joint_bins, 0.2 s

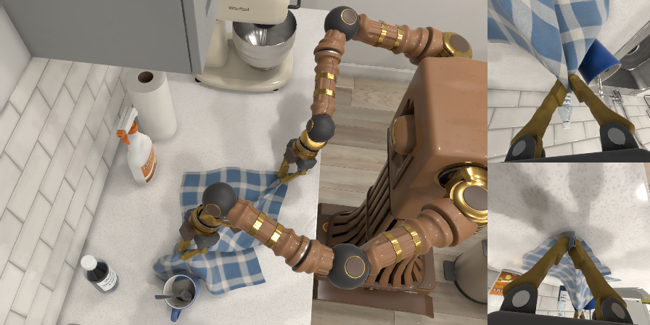R joints 108 2 71 98 82 60 -111, 452 105 24, 35 21 -91, -52 85 0, 2. L joints 90 38 112 60 -124 -92 52, 666 400 133, 38 27 -89, -58 81 0, 2. Torso joints 364. Camera 487 723 1118, 7 -51 -86, -99 -14 0

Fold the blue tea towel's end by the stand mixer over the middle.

128 126 128 126 128 128 128 12 129 129 128 127 129 129 125 12 128
